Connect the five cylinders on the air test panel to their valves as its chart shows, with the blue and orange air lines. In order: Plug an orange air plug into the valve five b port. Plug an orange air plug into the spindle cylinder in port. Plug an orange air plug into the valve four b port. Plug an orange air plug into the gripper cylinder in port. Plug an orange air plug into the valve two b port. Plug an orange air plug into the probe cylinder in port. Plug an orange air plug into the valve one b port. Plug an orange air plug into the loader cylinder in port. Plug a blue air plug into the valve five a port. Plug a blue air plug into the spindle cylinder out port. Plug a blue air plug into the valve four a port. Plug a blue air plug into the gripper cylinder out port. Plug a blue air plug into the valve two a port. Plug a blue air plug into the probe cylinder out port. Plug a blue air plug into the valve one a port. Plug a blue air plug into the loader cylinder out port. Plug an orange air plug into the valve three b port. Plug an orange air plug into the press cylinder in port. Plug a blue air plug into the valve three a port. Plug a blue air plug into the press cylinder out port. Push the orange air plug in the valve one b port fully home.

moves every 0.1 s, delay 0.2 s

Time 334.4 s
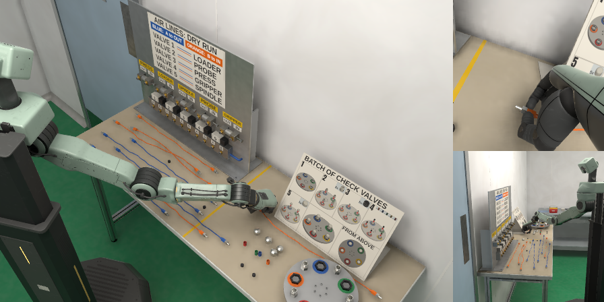C544 R535864537493598516590500543000t523541628i525566631m508554576r487552567e429808522

R499488500e500487500
R499484500e500482500
R499480500e500479500
R500476500e501478500
R500472500e501478500
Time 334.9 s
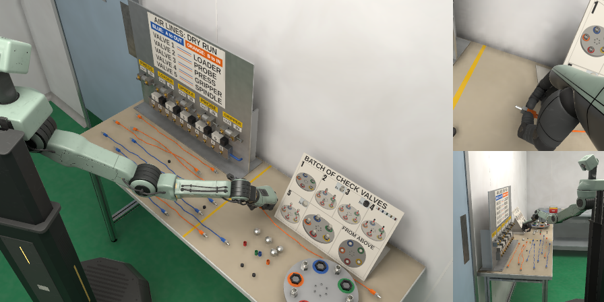C544 R535856537493598516590500543000t523541628i525566631m508554576r487552567e429800522

R500474500e500478500
R500478500e501478500
R499480501e501479500
R500479501e500479500
R500478500e500479500
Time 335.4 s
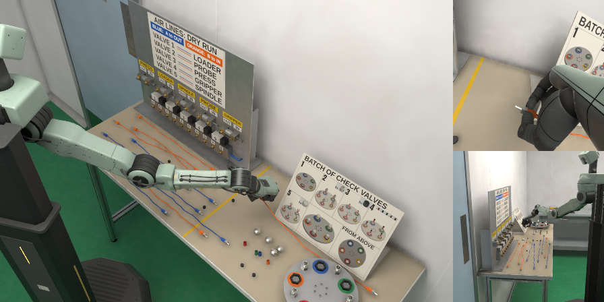C544 R535843537493598516590500543000t523541628i525566631m508554576r487552567e429788522

R499478500e500479500
R499478500e500478500
R500479500e501477500
R500479500e501478500
R500479500e500479500
